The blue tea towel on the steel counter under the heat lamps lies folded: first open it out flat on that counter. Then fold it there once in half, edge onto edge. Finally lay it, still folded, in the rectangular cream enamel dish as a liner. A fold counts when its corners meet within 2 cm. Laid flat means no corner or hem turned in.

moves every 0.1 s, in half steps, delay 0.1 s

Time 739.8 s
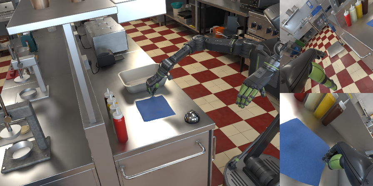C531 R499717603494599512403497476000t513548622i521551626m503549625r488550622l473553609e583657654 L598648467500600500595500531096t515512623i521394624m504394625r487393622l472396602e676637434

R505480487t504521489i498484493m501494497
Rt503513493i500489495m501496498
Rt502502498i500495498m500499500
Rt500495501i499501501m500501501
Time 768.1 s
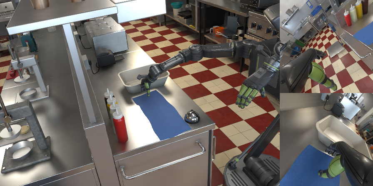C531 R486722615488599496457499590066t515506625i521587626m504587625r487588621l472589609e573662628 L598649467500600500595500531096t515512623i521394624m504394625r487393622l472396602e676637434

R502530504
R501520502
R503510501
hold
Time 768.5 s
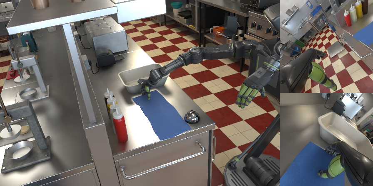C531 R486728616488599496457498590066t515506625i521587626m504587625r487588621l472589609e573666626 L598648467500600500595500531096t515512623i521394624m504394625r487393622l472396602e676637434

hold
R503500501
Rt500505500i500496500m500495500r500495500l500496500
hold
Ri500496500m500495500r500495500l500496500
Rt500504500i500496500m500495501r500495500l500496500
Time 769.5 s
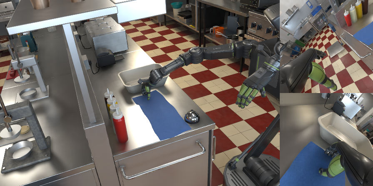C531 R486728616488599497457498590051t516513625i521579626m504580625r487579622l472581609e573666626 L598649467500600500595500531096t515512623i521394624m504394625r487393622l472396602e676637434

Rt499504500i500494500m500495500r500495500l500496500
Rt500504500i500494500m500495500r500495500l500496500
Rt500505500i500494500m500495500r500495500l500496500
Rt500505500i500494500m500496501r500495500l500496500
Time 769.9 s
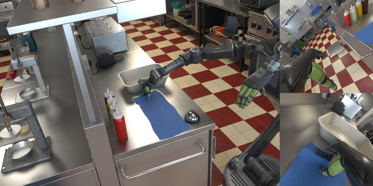C531 R486728615488599497457498590041t515517625i521572626m504574625r488572622l472576609e573666626 L598649467500600500595500531096t515512623i521394624m504394625r487393622l472396602e676637434

Rt500505500i500494500m500496501r500495500l500495500
Rt500505500i500494500m500495500r500495500l500495500
Rt500506500i500494500m500495500r500495500l500495500
Rt500506500i500494500m500495500r500495500l500495500
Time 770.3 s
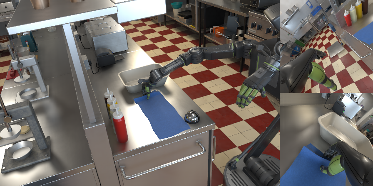C531 R486728616488599497457498590029t515522625i521565626m504568625r488566622l472570609e573666626 L598648467500600500595500531096t515512623i521394624m504394625r487393622l472396602e676637434

Rt500506499i500494499m500496500r500495500l500494500
Rt500506499i500493499m499496500r500495500l500494500
Rt500505500i500494500m499496501r500495500l500494500
Rm500496500r500495500l500494500
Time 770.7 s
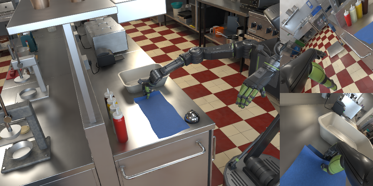C531 R486728615488599497457498590016t515529624i521557625m504562625r488560622l472563609e573666626 L598649467500600500595500531096t515512623i521394624m504394625r487393622l472396602e676637434

Rt499504500i500495500m500496501r500495500l500494500
Rt499505500i500494499m500496500r500495500l501494500
Rt500505500i500494499m500496501r500495500l501494500
Rt500506500m500496501r500495500l500494500
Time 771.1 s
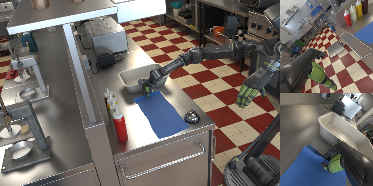C531 R486728616488599497457498590005t515533624i521551626m504556625r487553622l472555610e573666626 L598648467500600500595500531096t515512623i521394624m504394625r487393622l472396602e676637434

Rt500507500m500496501r500495500
Rt500503499m500495500
Rm500494500
Rt501513497i499494498m500498499
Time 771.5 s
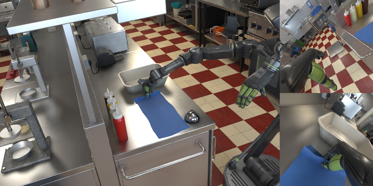C531 R486728615488599497457498590002t515534626i522551626m504552626r487548622l472550610e573666626 L599648467500600500595500531096t515512623i521394624m504394625r487393622l472396602e676637434

Rt503530489i498486494m501495496
Rt505544478i497478489m501492494
Rt506546474i496475487m501489494
hold
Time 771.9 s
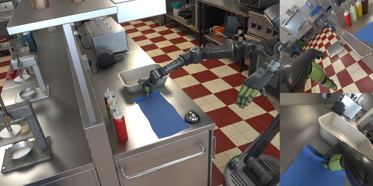C531 R487728615488599496457498590000t515537625i523551626m504552625r487547622l472549610e573666626 L598649467500600500595500531096t515512623i521394624m504394625r487393622l472396602e676637434

Rt506545474
Rm500487493
Ri497474487
hold
R503494497
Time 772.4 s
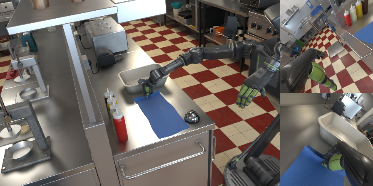C531 R487728615488599496457498590000t516537625i521551626m507552625r487547622l472549610e573666626 L598649467500600500595500531096t515512623i521394624m504394625r487393622l472396602e676637434

R506480489498502501500
R508468483
R511462482499502498500
R512462483
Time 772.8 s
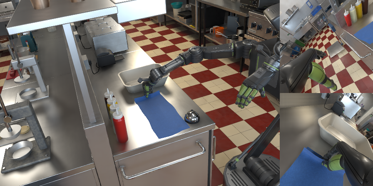C531 R487725613488599496458498591000t515537625i521551626m507552626r487547622l472549610e573664626 L598649467500600500595500531096t515512623i521394624m504394625r487393622l472396602e676637434

R509462482
R509464482498500501500
R509464481497502499500e498478492 Le500500500
R508472488
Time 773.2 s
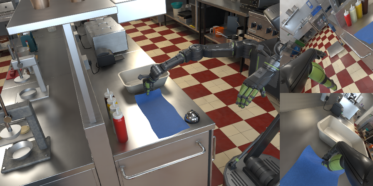C531 R489717609488599495458499591000t515537625i521551626m507552626r487547622l472549610e573661627 L598648467500600500595500531096t515512623i521394624m504394625r487393622l472396602e676637434

R504484494
hold
R503498501
hold
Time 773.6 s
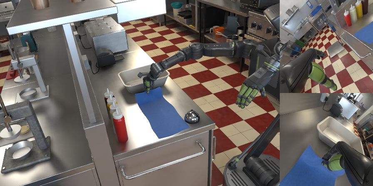C531 R490713607489599495459500591000t515537625i521551626m507552626r487547622l472549610e573658625 L598649467500600500595500531096t515512623i521394624m504394625r487393622l472396602e676637434

hold
hold
hold
hold
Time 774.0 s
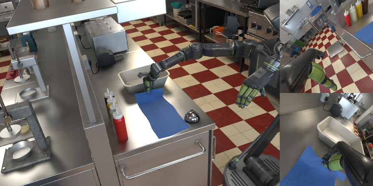C531 R490714607489599495459500591000t515537625i521551626m507552626r487547622l472549610e573658625 L598648467500600500595500531096t515512623i521394624m504394625r487393622l472396602e676637434

hold
hold
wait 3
R513476472
R523456445498502501500
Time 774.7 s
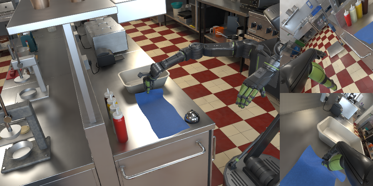C531 R490714607489599495459500591000t515537625i521551626m507552626r487547622l472549610e573658625 L598649467500600500595500531096t515512623i521394624m504394625r487393622l472396602e676637434

R527450430497504499500
R529460429497506499500
R531474424495504498500
R531490424494504496500e498494453
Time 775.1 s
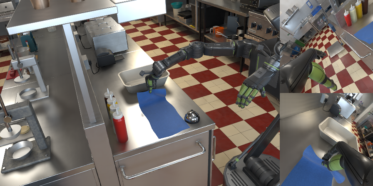C531 R495705594489599494462501592000t515537625i521551626m507552626r487547622l472549610e572654620 L598648467500600500595500531096t515512623i521394624m504394625r487393622l472396602e676637434

R529506425494504496500e501498451
R529518425495504498500
R529528429495502498500
R527532435493502499500
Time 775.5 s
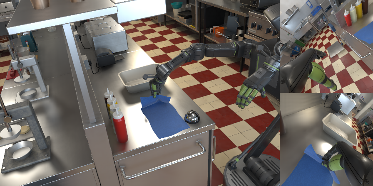C531 R501706577490599490465506593000t515537625i521551626m507552626r487547622l472549610e572654610 L598649467500600500595500531096t515512623i521394624m504394625r487393622l472396602e676637434

R522536443495502498500
R521538450
R519536456497500499500
R517534461
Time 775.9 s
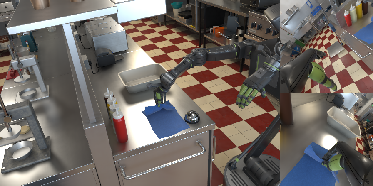C531 R506714563492599487466509594000t515537625i521551626m507552626r487547622l472549610e573659601 L598649467500600500595500531096t515512623i521394624m504394625r487393622l472396602e676637434

R511520477
R505506496
hold
hold
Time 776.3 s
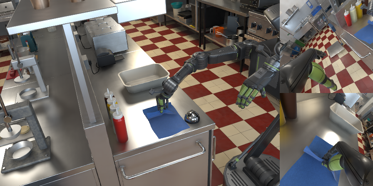C531 R508719557492599486466510594000t515537625i521551626m507552626r487547622l472549610e573662597 L598649467500600500595500531096t515512623i521394624m504394625r487393622l472396602e676637434

hold
hold
R502498504
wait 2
R508498488
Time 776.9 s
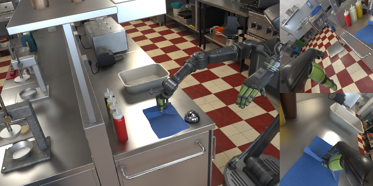C531 R508719558492599486466510593000t515537625i521551626m507552626r487547622l472549610e573662597 L598649467500600500595500531096t515512623i521394624m504394625r487393622l472396602e676637434

R514500474
R519500465
R518500463
R517500466e511498462
